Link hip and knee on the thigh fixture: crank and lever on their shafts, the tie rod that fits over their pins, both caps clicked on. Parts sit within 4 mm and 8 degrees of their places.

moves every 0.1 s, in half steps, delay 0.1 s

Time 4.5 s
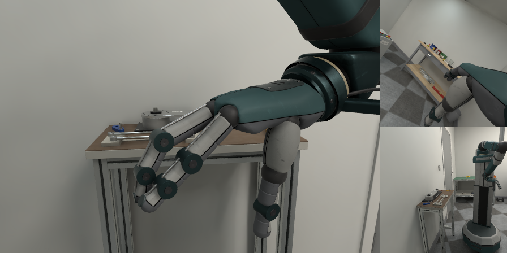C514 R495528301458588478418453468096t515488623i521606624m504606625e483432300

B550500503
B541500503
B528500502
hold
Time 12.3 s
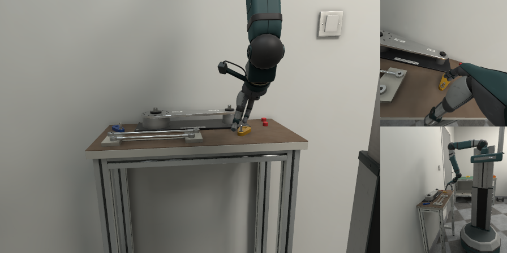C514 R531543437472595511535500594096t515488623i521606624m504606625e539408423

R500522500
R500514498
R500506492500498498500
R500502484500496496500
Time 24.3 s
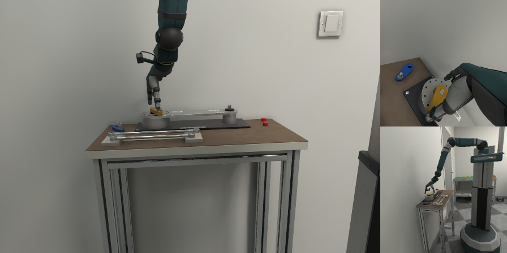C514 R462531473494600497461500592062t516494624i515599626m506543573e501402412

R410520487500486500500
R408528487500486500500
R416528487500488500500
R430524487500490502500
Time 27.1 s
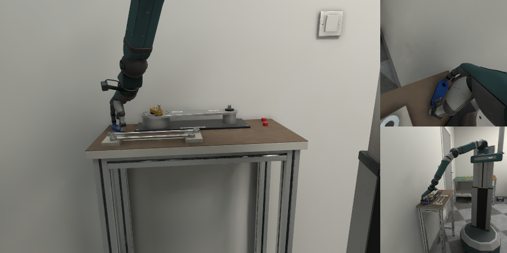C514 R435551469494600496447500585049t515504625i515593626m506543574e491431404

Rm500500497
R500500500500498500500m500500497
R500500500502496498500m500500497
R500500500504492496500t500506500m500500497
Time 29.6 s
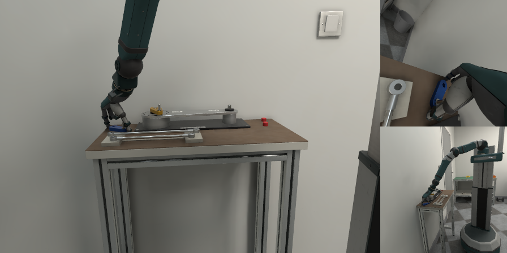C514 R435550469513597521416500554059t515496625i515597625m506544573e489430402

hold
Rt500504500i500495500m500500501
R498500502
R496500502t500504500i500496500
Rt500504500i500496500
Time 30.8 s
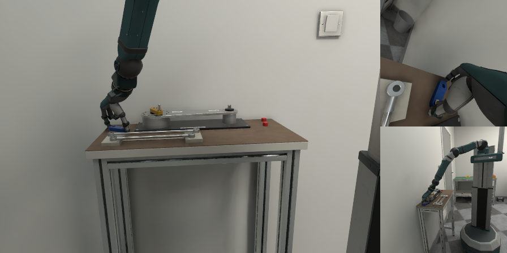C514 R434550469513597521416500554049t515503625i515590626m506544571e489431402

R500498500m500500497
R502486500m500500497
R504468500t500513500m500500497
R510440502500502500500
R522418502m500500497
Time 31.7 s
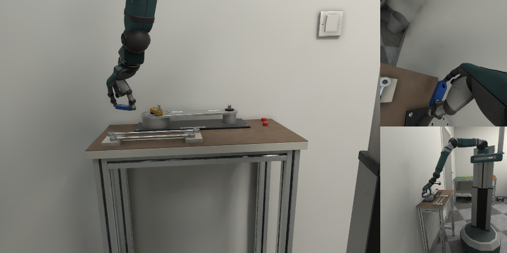C514 R445528470511596525419494558049t515503624i515589626m506544564e493401407

R608470505520516512500m500501499
R612484507518518510500
R614496507512518506500
R614502509506520502500
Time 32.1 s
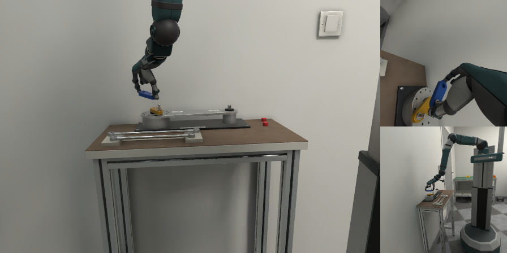C514 R467522471507593537428479566049t515503624i515589626m506545563e502395411

R614510511502520500500
R614514511500520500500
R612516509498520498500
R610514509494522498500
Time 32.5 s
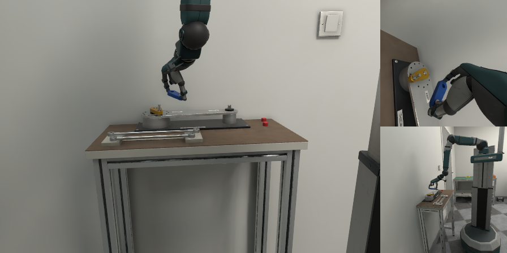C514 R490524473511592537438478576049t515503624i515589626m506545563e514395416

R612516511486522496500
R610514513480522494500
R606512513476520494500
R600512511476520496500
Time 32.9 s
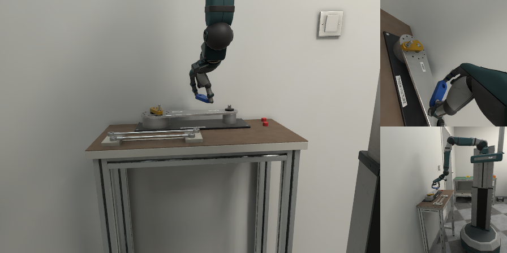C514 R513528475519595524451488586049t515503624i515589626m506545563e526394419

R584510509482516498500
R566508507490512498500
R544504505496508498500
R528502502498506500500
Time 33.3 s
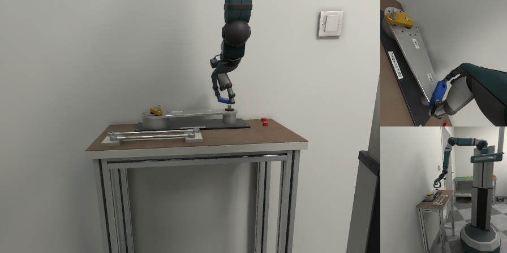C514 R529530477523597511461499592049t515503624i515589626m506545563e535394421

R516502500
hold
hold
R500498500
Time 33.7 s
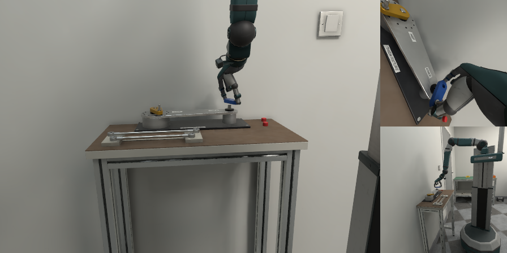C514 R532530477523597510462500593049t515503624i515589626m506545563e536394421

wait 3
R500502500
R502506500
R506508498
R504510498
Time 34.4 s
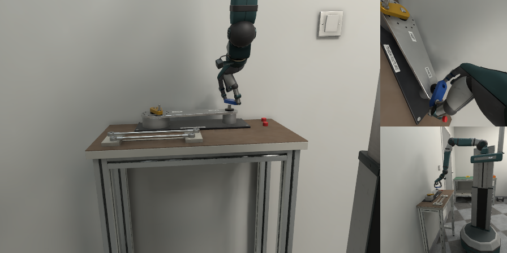C514 R532531477523597510462500593049t515503624i515589626m506545563e536395421

R502510500
R500508500
R500508500
R500508500
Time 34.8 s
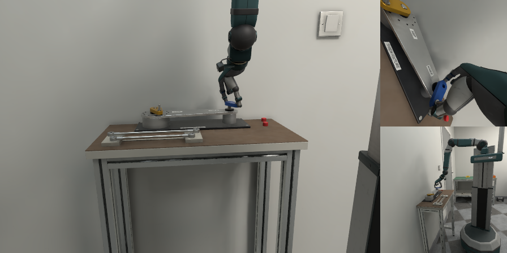C514 R533533477523597510463500593049t515503624i515589626m506545563e536397421

R500500500500500500500
hold
hold
R500498500
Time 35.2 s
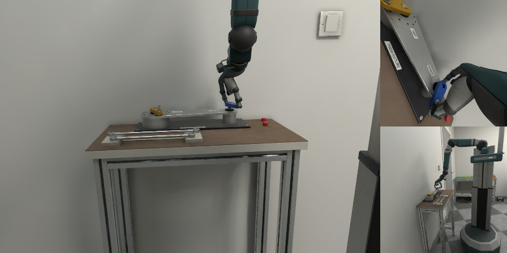C514 R533533477523597510463500593049t515502624i515589626m506545563e536397421

hold
hold
R500494500
R500490500
R500488500
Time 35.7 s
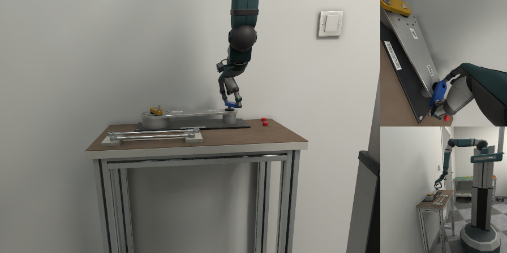C514 R533532477523597510463500593049t515502624i515589626m506545563e536396421

R500490500
hold
hold
hold
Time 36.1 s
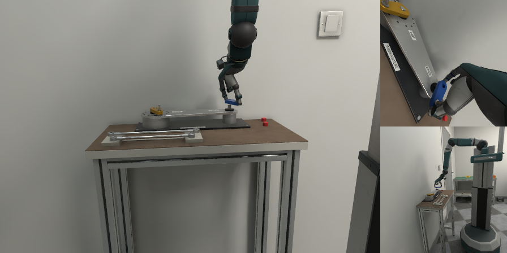C514 R533531477523597510463500593049t515502624i515589626m506545563e536395421

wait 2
R500502498
R500506498500502502500
R500510500
R500510500
R500510500
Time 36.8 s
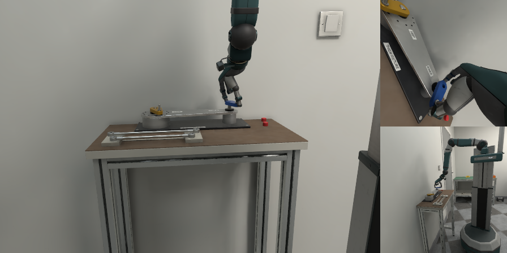C514 R533533477523597509463500593049t515502624i515589626m506545563e536397421

R500510500
R500508500
hold
hold
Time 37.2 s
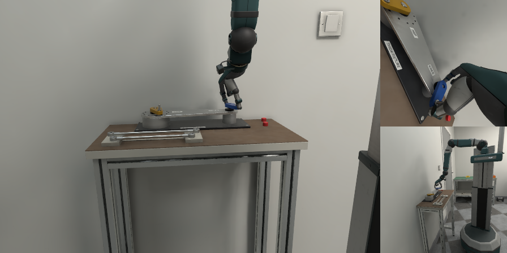C514 R533535477523597509463500593049t515502624i516589626m506545563e536398421

hold
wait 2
R500502500
R500506500t500510501i500491501
R500506500t500503500i500497500
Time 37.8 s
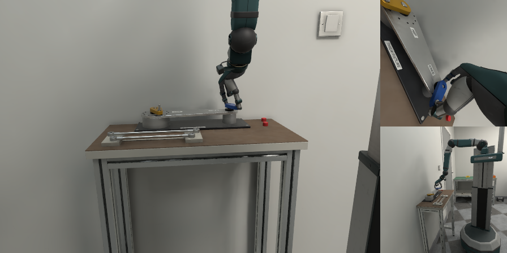C514 R533535477523597509463500593050t515502624i515589626m506545563e536399422

R500506500t500499500i500501500
Rt500497500i500503500
Rt500495500i500505500
Rt500494500i500506500m500499505
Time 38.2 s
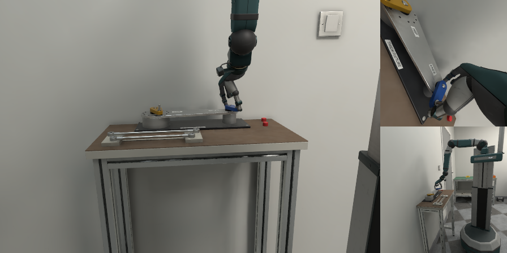C514 R533536477523597509463499593055t515499624i515593626m506545563e536400422

Rt500497500m500498507
Rm500499508
Rt500501500m500500506
Rm500501504
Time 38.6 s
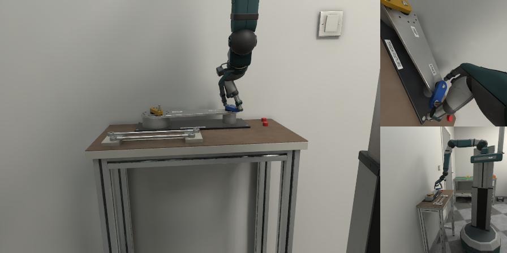C514 R533536477523597509463499593059t515496624i515597626m506543571e536400422

hold
hold
R498486498m500500501
R494472496t500506500i500495500
R482458492498502504500t500512500i500489500
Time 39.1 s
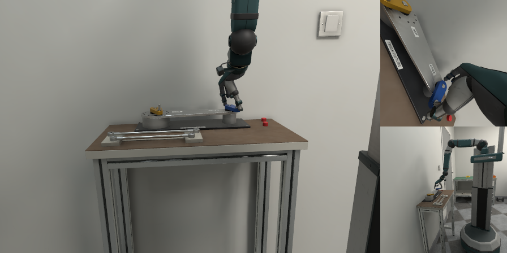C514 R532534477523597510463499593059t515497624i515597626m506544574e536397421

R466450486494506510500t500512500i500489500
R442460473490510516500t500511500i500490500
R422478465486512520500t500511500i500490500
R410496461484514522500t500511500i500490500
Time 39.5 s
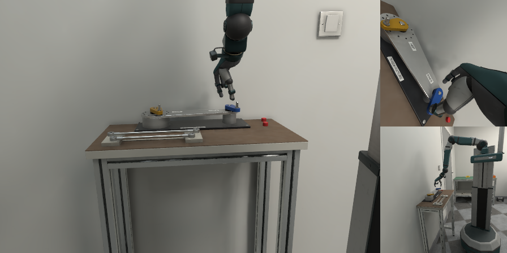C514 R523525472515599503468501595038t515510624i515584626m506544574e530388418

R406506459482514520500t500509500i500489500
R406510459482514520500t500509500i500487500
R404510459482516518500t500509500i500494500
R404510457482516516500t500504500i500496499
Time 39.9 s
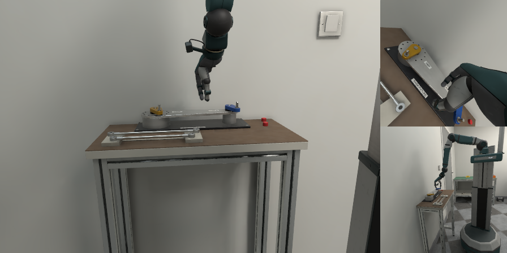C514 R503527463500599490478510597019t515522625i515569626m506544574e519387416

R404510457482516516500t500503499i500493498m500500499
R402512459482516514500t500503500i499497500m500500501
R406518459482514512500t500503499i500497499m500500499
R416532461484512508500t501508498i501494498m500500497
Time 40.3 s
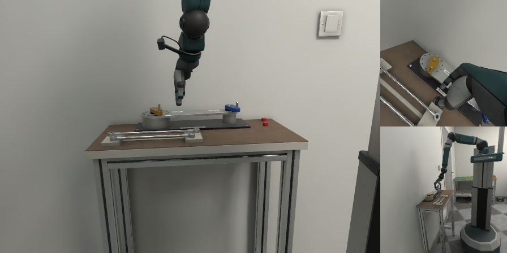C514 R483529453487596477488522597012t515527624i515565625m506544574e507390412

R430544469486512506500t500501500i500499500m499500500
R452550479490508504500t500504500i500496500m500500499
R474548488496504502500t500507498i501493498m500500497
R488536494t500498501i500504501m500500502
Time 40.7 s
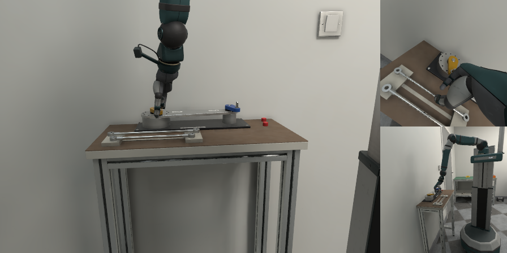C514 R470538447482593469493530595005t515532624i516561624m506544572e499399411

R496522498m500500502
R498510500
Rm500500501
hold
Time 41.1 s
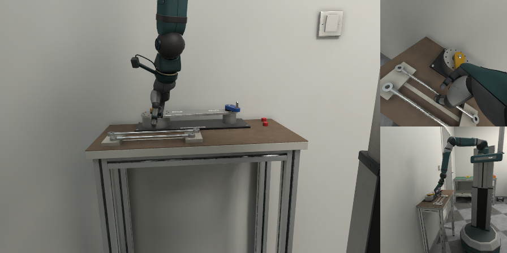C514 R469543447481593469494530595010t515529624i516565625m506544574e499403411

Rt500499500
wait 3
R500508500
R500516500
R500522500
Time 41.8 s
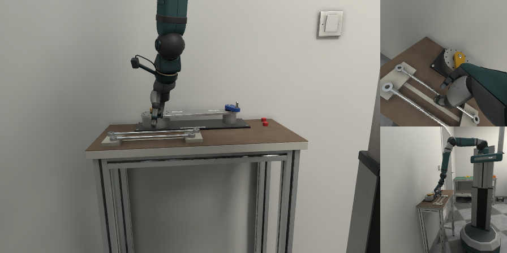C514 R469544447481593469494530595011t515528624i516565625m506543574e499404411

R500524500t500505500i500495500
R500520500
R500514500t500505500i500495500
Rt500505500i500494500
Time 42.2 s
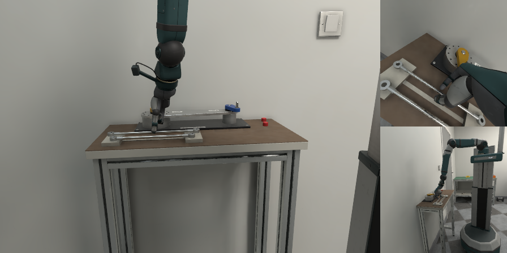C514 R469548447481593469494530595005t515532625i516561626m506543574e498408411

R500502500t500505500
Rt500505500i501494500
Rt499500500i501494500
Rt500502499i501497499
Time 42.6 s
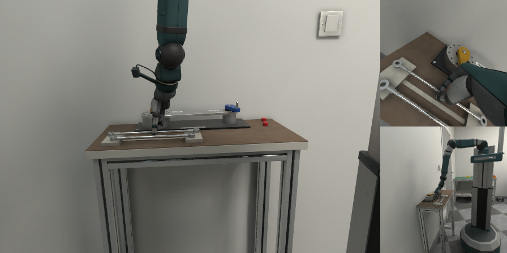C514 R469549447481593469494530595000t515536625i516556626m506543574e499409411

Rt501506498i501494498m500500499
Rt501511497i501491496m500500497
Rt501513496i501493496
Rm500500497
